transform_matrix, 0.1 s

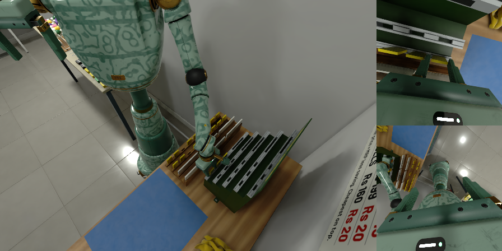R 342 -65 714, 0 0 -100, 0 -100 0, 110. L 430 408 166, 16 18 -97, 74 -67 0, 43. Base. Camera 728 337 959, -57 -5 -82, -3 100 -3
right matrix: 1.000 0.001 -0.001 0.342 0.001 -1.000 0.000 -0.065 -0.001 0.000 -1.000 0.714; gripper: 0.110
left matrix: 0.651 0.743 0.156 0.430 0.721 -0.669 0.179 0.408 0.238 -0.003 -0.971 0.166; gripper: 0.043
base: 0.000 0.000 0.000

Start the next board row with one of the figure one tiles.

right matrix: 1.000 0.000 -0.001 0.342 0.000 -1.000 0.000 -0.065 -0.001 0.000 -1.000 0.714
left matrix: 0.651 0.743 0.157 0.430 0.721 -0.669 0.179 0.408 0.238 -0.003 -0.971 0.167; gripper: 0.050
